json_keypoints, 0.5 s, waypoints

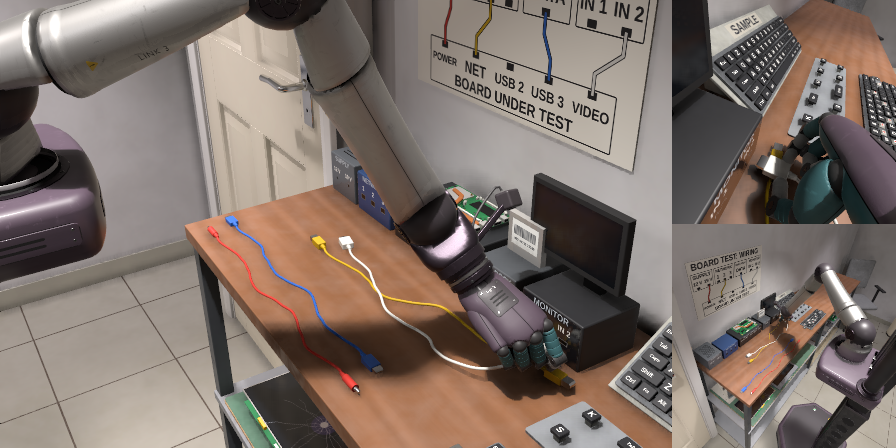R 601 -302 21, 37 -4 -93, 1 -100 4, 7, tips 18 31 107, 18 61 109, 6 45 62, -10 43 55, -22 42 50. Base. Camera 45 -872 637, 39 79 -47, 88 -47 -5
{"arm": {"points": [556.3, -298.2, 132.6, 600.7, -288.8, 20.7, 600.9, -316.1, 21.9], "thumb": [18.4, 30.8, 107.2], "index": [17.8, 61.0, 109.0], "middle": [6.2, 45.3, 62.4], "ring": [-10.4, 42.8, 55.4], "little": [-22.1, 42.1, 50.3]}, "base": [0.0, 0.0, 0.000]}

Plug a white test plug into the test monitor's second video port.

{"arm": {"points": [562.6, -300.8, 135.3, 608.0, -291.1, 24.3, 609.2, -311.1, 24.8], "thumb": [18.2, 41.7, 101.2], "index": [20.1, 48.8, 102.0], "middle": [6.2, 45.2, 62.5], "ring": [-10.6, 42.9, 55.1], "little": [-21.5, 41.5, 50.9]}, "base": [-0.1, -0.1, 0.000]}
